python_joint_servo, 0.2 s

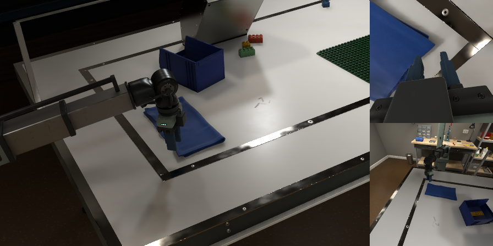R joints 101 99 157 158 4 -96 35, -90 -803 59, 6 -6 -100, -70 70 -9, 32. Camera -1333 -312 993, 77 -33 -54, -44 -89 -9
arm.servo_j([1.763, 1.727, 0.157, 0.158, 0.072, -1.678, 0.603])
arm.gripper.move(0.032)

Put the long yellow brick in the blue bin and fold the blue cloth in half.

arm.servo_j([1.763, 1.714, 0.157, 0.158, 0.071, -1.666, 0.603])
